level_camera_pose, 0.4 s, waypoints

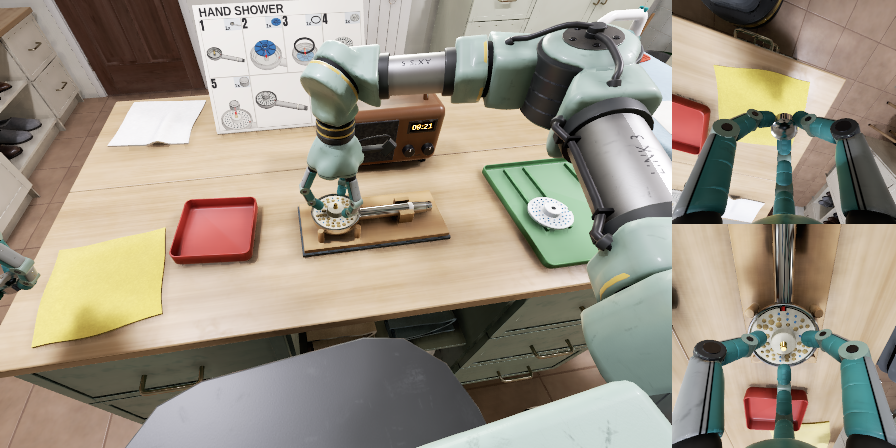R 0 451 433, 0 100 0, -36 0 -93, 46, tips 0 -31 146, 27 16 147, -27 16 146. L -445 392 226, 0 100 0, -54 0 -84, 24, tips 0 20 147, 17 -10 146, -18 -10 146. Base. Head -15 50. Camera 532, 0 77 64, 100 0 0
R500613358500600500464500407046t500500500i500500500m500500500 L389598307500600500446500416024t500500500i500500500m500500500 B500500500 E500500

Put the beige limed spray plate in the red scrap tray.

R500616358500600500464500407047i501500500 L389598307500600500445500416009t500491496i490507495m511507495
